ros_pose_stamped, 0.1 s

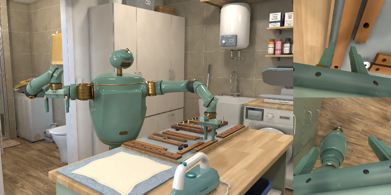R 267 -420 212, 0 0 -100, -50 -87 0, 110. L 598 377 47, 0 0 -100, -89 -46 0, 34. Base. Camera 1829 -498 497, -92 37 -14, 37 93 0
right_pose: {position: {x: 0.2674, y: -0.4201, z: 0.2121}, orientation: {x: 0.966, y: -0.259, z: 0.000, w: 0.001}}
right_gripper: {position: 0.1100}
left_pose: {position: {x: 0.5984, y: 0.3771, z: 0.0471}, orientation: {x: 0.855, y: -0.518, z: 0.000, w: 0.002}}
left_gripper: {position: 0.0338}
base: {forward: 0.0000, left: 0.0000, turn_left: 0.000}

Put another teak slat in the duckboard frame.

right_pose: {position: {x: 0.2673, y: -0.4202, z: 0.2121}, orientation: {x: 0.966, y: -0.259, z: 0.000, w: 0.000}}
left_pose: {position: {x: 0.5994, y: 0.3778, z: 0.0436}, orientation: {x: 0.855, y: -0.519, z: 0.001, w: 0.001}}
